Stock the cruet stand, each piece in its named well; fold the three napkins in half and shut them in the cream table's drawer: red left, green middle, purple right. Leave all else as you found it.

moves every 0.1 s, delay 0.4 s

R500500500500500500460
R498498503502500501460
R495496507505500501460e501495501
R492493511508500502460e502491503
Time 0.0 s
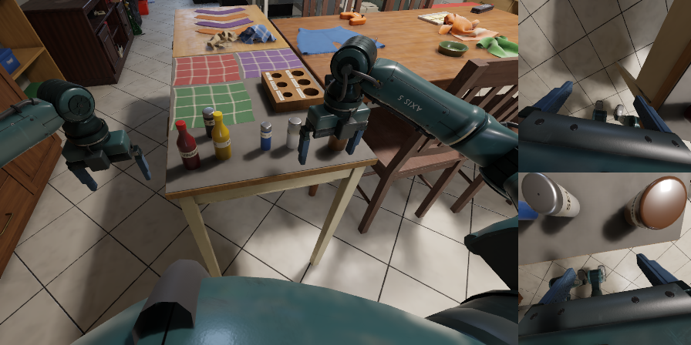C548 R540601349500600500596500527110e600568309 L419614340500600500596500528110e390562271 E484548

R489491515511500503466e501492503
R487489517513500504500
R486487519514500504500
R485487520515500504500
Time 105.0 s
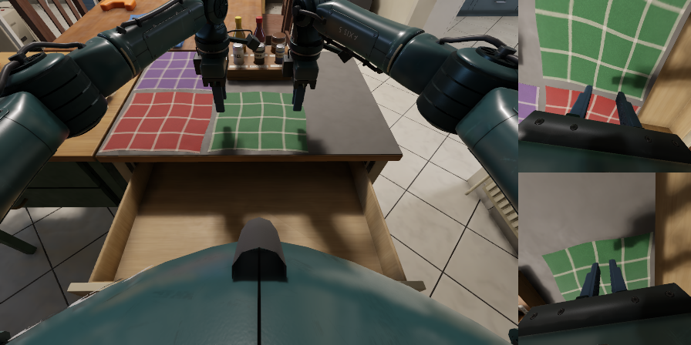C552 R525599377499600499500499400018e565546313 L477598377500600500501500400044e439548313 E500552

hold
hold
R500503502500500500524 L500503503500500500503
R500505505 L501506505500501500500
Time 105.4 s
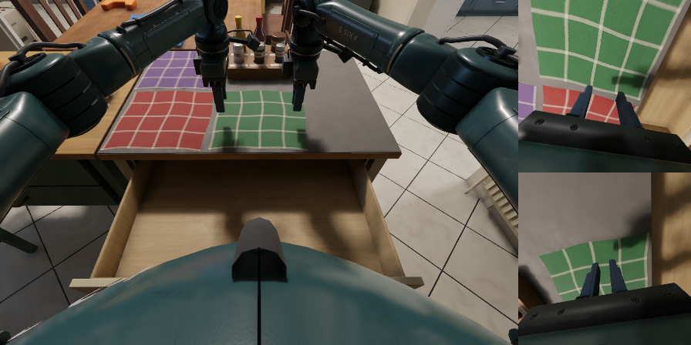C552 R525599377499600499500499400018e565546313 L477598377500600500501500400044e439548313 E500552

R499509508501501499500 L502510508
R499512510 L502513511500501500495
R499513510 L502515512
R500514508500501500500 L502515510500501500500
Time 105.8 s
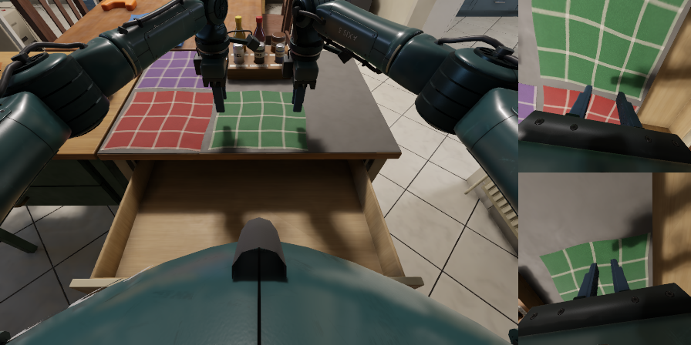C552 R525599378499600499500499400028e565547314 L477598378500600500501500400047e439548313 E500552

R499515505 L501515507501501500500
R499515503 L500516504501501500500
R500511502501500499500 L500514502
R500508501 L501509501
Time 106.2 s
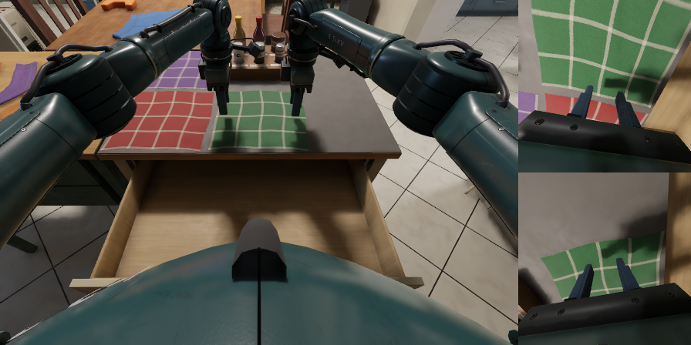C552 R525604382500600500499500400042e557548314 L478604383500600499499499400042e448548313 E500552

hold
R500501500
hold
L500500500
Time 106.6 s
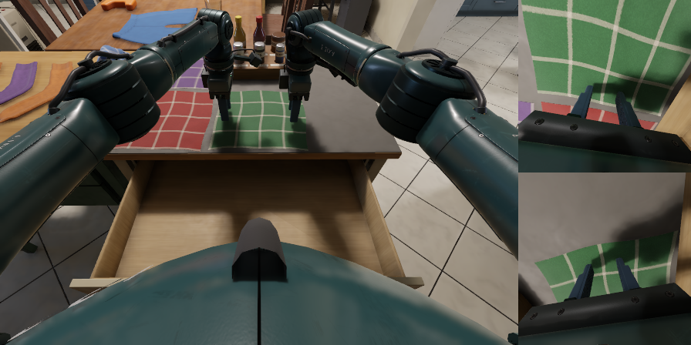C552 R525610383500600500498500400042e552550313 L478610384500600500498500400042e456550312 E500552

hold
hold
hold
R500501500 L500501500
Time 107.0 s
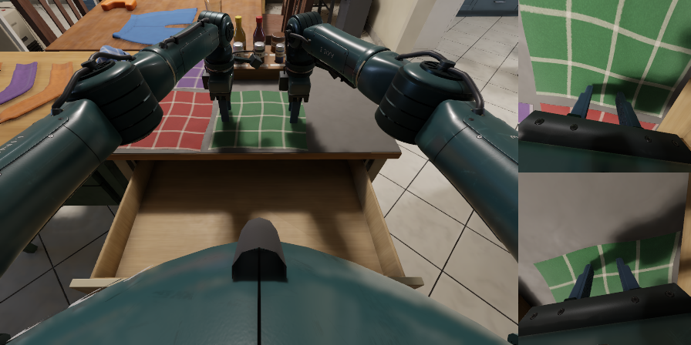C552 R525611383500600501498501400042e552550313 L478611384500600500498500400042e457550312 E500552

R500503500 L500503500
R500504500 L500504500
R500504500 L500503500
R500503500 L500503500
R500503500 L500504500
R500504500 L500505500
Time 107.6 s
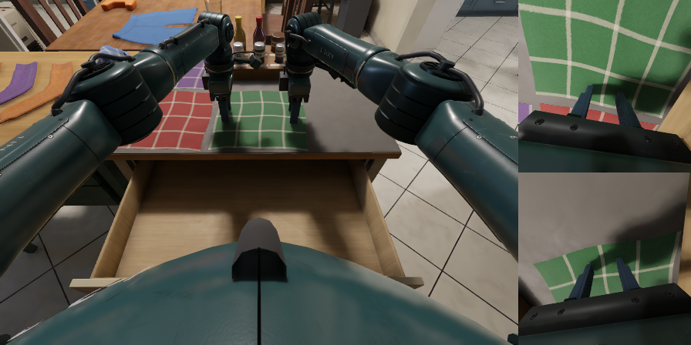C552 R525611383500600501498501400042e552551313 L478612384500600500498500400042e457550312 E500552

hold
hold
R500504500500500500497 L500505500500500500497
hold
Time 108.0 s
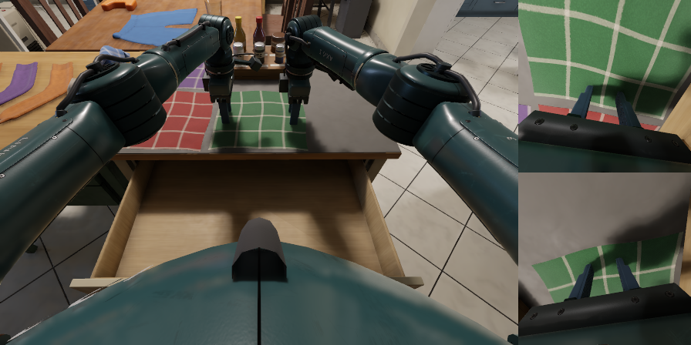C552 R525612383500600501498501400042e552551313 L478612384500600500498500400042e459550312 E500552

R500504501500500500497 L500504501500500500497
L500504501
R500504501500500500497 L500504501500500500497
hold
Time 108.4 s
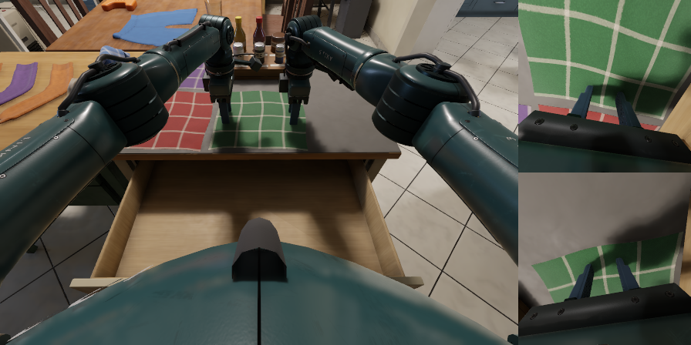C552 R525612383500600501498501400040e552551313 L478612384500600500498500400040e459550312 E500552

R500504501500500500497 L500504501500500500497
hold
R500504501500500500497 L500504501500500500497
hold
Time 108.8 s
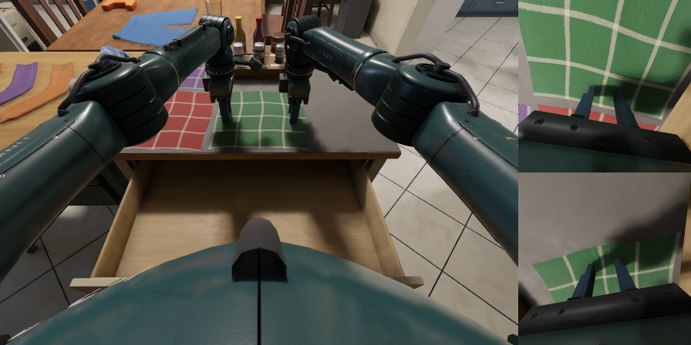C552 R525612383500600500498500400035e551551313 L478612384500600500498500400036e459550312 E500552

R500504500500500500497 L500504501500500500497
hold
R500504500500500500497 L500504501500500499497
hold
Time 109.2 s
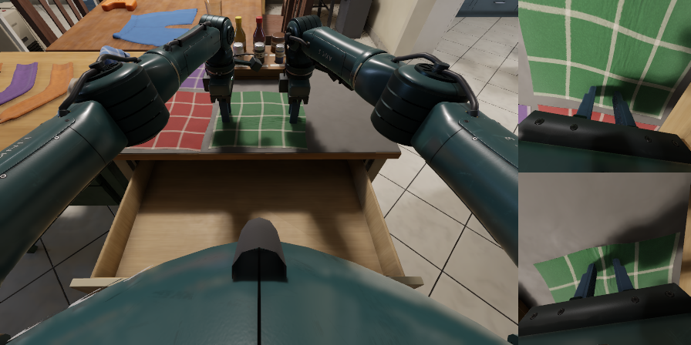C552 R525612383500600500498500400031e551551313 L478612384500600500498500400031e459550312 E500552

R500505501500500500497 L500504501500499500497
hold
R500504501500500500497 L500505501500500500497
hold
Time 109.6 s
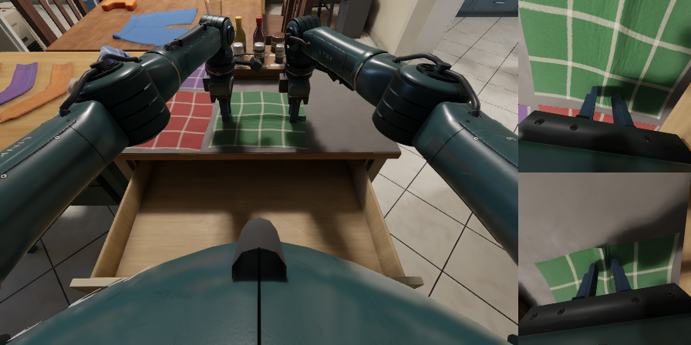C552 R525612383500600501498501400026e552551313 L478612384500600500498500400027e459550312 E500552

R500504501500500500497 L500504501500500500497
hold
R500504501500500500497 L500504501500500500497
hold
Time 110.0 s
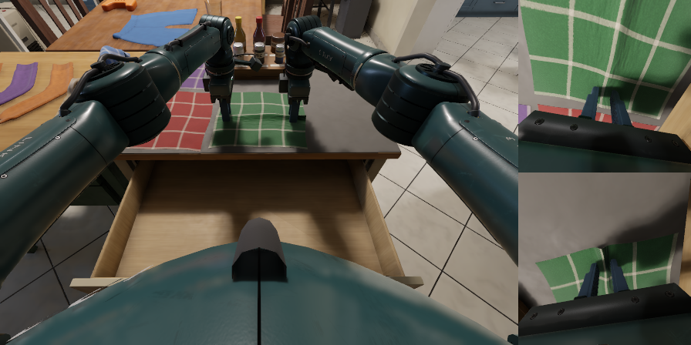C552 R525612383500600500498500400022e551551313 L478612384500600500498500400022e460550312 E500552

R500504501500500500497 L500504501500500500497
hold
R500505500500500500497 L500504501500500500497
hold
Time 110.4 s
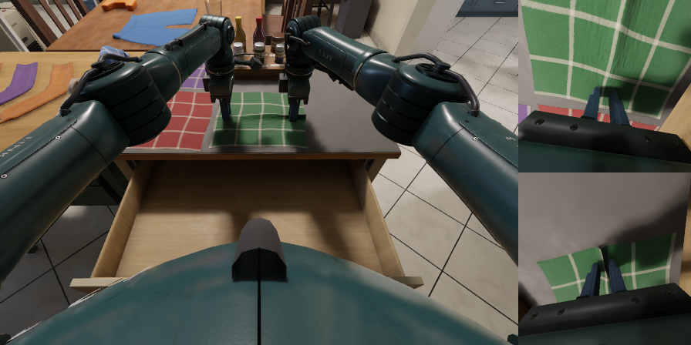C552 R525612383500600500498500400017e551551313 L478612384500600500498500400018e460550312 E500552

R500504501500500500497 L500504501500500499497
hold
R500504501500500500497 L500505500500500500497
hold
